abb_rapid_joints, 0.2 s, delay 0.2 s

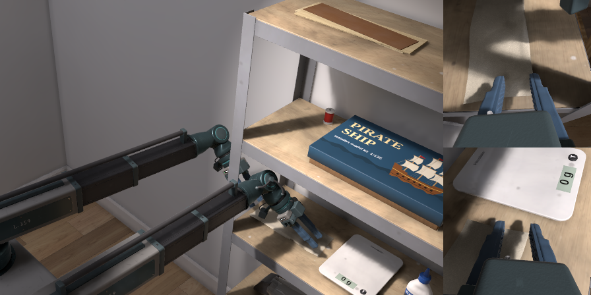R joints 2 131 135 -46 -71 81, 788 -361 854, 30 -69 -66, -95 -30 -12, 30. L joints -9 156 191 47 -82 -82, 796 -123 851, 3 -74 -67, -100 -4 0, 30. Torso joints 523. Camera -324 -895 1993, 63 52 -57, 67 -74 7
T_ROB_R: MoveAbsJ [2.3,130.8,134.5,-45.7,-70.8,81.5], vmax, fine, tool0;
T_ROB_R: g_MoveTo 30.2;
T_ROB_L: MoveAbsJ [-9.0,156.0,190.8,47.1,-81.7,-82.3], vmax, fine, tool0;
T_ROB_L: g_MoveTo 30.0;
Set_torso [523.2];

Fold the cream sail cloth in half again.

T_ROB_R: MoveAbsJ [1.4,110.4,114.1,-47.1,-64.4,68.3], vmax, fine, tool0;
T_ROB_L: MoveAbsJ [-6.7,152.5,187.2,50.1,-82.1,-83.2], vmax, fine, tool0;
